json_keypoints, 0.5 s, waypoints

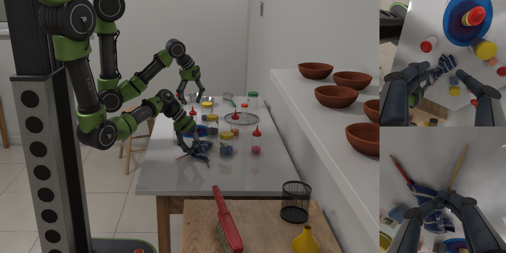R 396 129 33, 16 6 -99, -97 18 -15, 0, tips 0 -4 145, 12 -1 146, -12 4 148. L 390 303 190, 1 -17 -99, 85 52 -8, 50, tips 0 34 145, 12 -33 147, -12 -33 146. Base. Camera 507 -1347 728, -7 93 -37, 100 7 -1
{"right": {"points": [376.4, 121.2, 151.4, 405.4, 126.8, 34.7, 385.9, 130.4, 31.7], "thumb": [0.0, -4.5, 145.3], "index": [11.5, -1.2, 145.5], "middle": [-11.5, 4.2, 147.7]}, "left": {"points": [388.6, 323.5, 308.3, 419.7, 321.4, 187.3, 360.3, 285.3, 192.7], "thumb": [0.0, 33.9, 145.3], "index": [11.5, -32.9, 146.6], "middle": [-11.5, -32.9, 146.5]}, "base": [0.0, 0.0, 0.000]}

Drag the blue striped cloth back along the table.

{"right": {"points": [372.8, 106.4, 151.1, 403.0, 112.1, 34.7, 383.5, 115.5, 31.5], "thumb": [0.0, 17.8, 132.0], "index": [11.5, -15.9, 136.8], "middle": [-11.5, -16.2, 136.7]}, "left": {"points": [391.3, 312.6, 303.8, 423.2, 310.7, 182.9, 362.5, 275.6, 187.9], "thumb": [0.0, 34.1, 145.3], "index": [11.5, -33.3, 146.7], "middle": [-11.5, -33.3, 146.5]}, "base": [0.0, -0.1, 0.000]}
